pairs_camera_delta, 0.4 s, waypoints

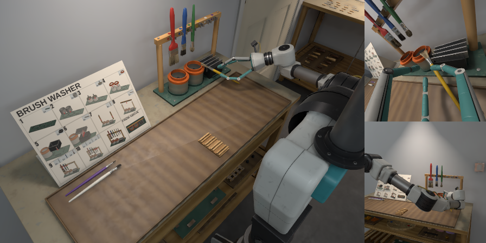R 188 -250 1296, -92 15 37, 40 34 85, 34, tips 0 -23 200, 20 12 200, -20 12 200. Base. Camera 851, 2 -70 -72

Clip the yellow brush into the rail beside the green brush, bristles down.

position x=+21 y=+18 z=+42 rotation rx=-1.1 ry=+0.3 rz=-0.9 grip=-1 index index_x=+0 index_y=+0 index_z=+0 middle middle_x=+0 middle_y=+0 middle_z=+0 | base forward=+0 left=+0 turn_left=+0.0
